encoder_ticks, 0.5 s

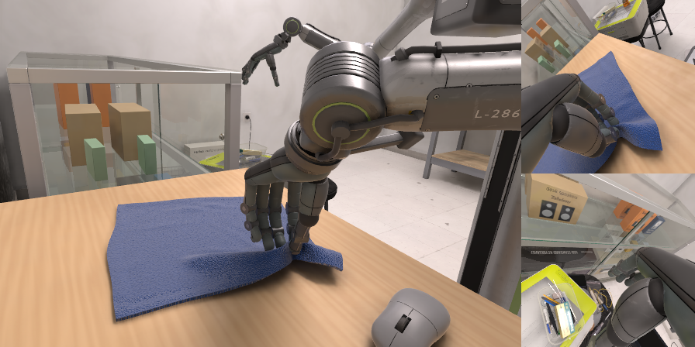R joints 24 42 92 39 -77 8, 687 -494 478, 0 0 -100, 100 0 0, 114, tips 18 -13 147, 25 124 148, 5 125 149, -15 125 145, -33 123 122. L joints -9 53 95 87 -66 -66, 410 521 330, 0 0 -100, -52 85 0, 0, tips 22 -51 146, 28 -68 150, 5 -65 148, -15 -61 145, -33 -63 130. Torso joints 805. Camera 371 958 577, 19 -93 -32, -98 -22 5
2319,2525,3091,2487,1169,2140,114,18,-13,147,25,124,148,5,125,149,-15,125,145,-33,123,122,1941,2653,3133,3032,1298,1295,0,22,-51,146,28,-68,150,5,-65,148,-15,-61,145,-33,-63,130,805

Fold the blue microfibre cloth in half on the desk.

2318,2525,3091,2487,1169,2140,114,18,-13,147,25,124,148,5,125,149,-15,125,145,-33,123,122,1944,2655,3141,3026,1292,1309,0,22,-80,131,24,-47,140,5,-56,144,-15,-61,145,-33,-63,130,806
